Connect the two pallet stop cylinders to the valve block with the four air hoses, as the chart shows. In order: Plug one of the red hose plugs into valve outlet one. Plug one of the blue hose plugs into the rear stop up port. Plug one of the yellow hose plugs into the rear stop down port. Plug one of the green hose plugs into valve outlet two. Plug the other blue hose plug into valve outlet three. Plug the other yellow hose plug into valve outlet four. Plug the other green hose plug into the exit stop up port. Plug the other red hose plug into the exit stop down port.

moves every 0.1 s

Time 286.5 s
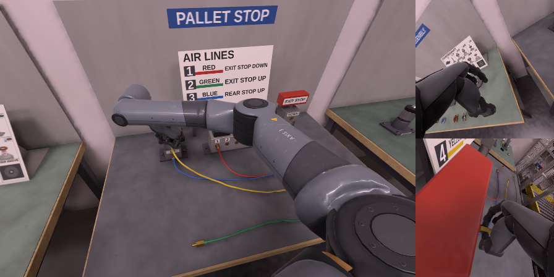C542 R464618376484599503599516495003t517531606i525557609m506545564r486543556e525559335 L369579272500600500549500413038t517491623i527416625m506456575r487460567e410504170 E472542

R500500501498500503500
R500500501498500503500e503493502
R500501500498500503500
R500499501498500503500t503507498i499494497
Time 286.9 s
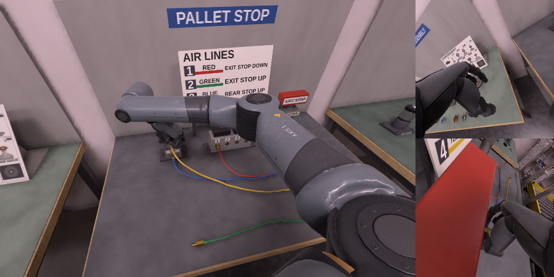C542 R464618376480598500598520495003t517531606i525557609m506545564r486543556e527557336 L369579272501600500549500413038t517491623i527416625m506456575r487460567e410504170 E472542

R501500501497500503500t503506498
R500500501498500503500
R500500501498501503500
R499500501
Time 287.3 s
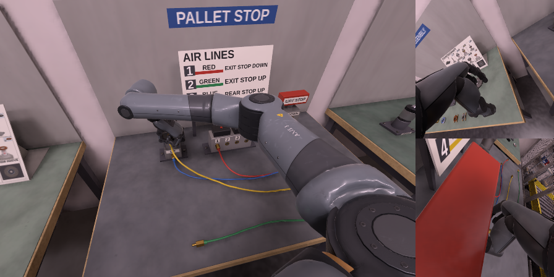C542 R463618376475597497597525494003t517531607i525557609m506545564r486543556e528557336 L369579272500600500549500413038t517491623i527416625m506456575r487460567e410504170 E472542

R499500501499500502500
R499500501499500502500
R500501500499500501500
hold
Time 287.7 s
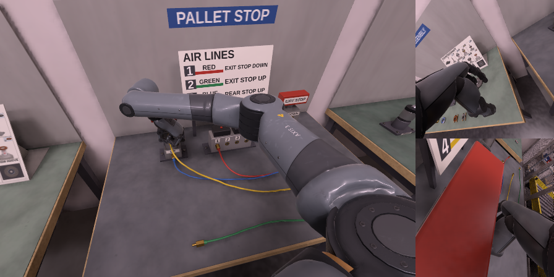C542 R463618377473596496596527493003t517531607i525557609m506545564r486543556e528557336 L369579272500600500549500413038t517491623i527416625m506456575r487460567e410504170 E472542

R500500500
hold
hold
hold
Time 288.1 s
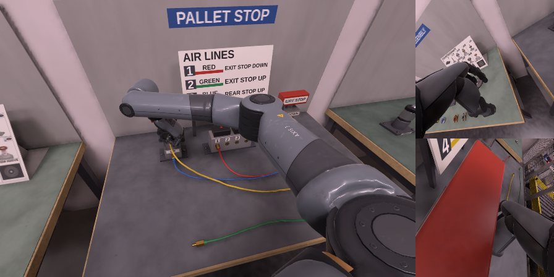C542 R463619377473596495596527493003t517531607i525557609m506545564r486543556e528557336 L369579272500600500549500413038t517491623i527416625m506456575r487460567e410504170 E472542

hold
hold
R501499500
R502499500499501501500
R502499501
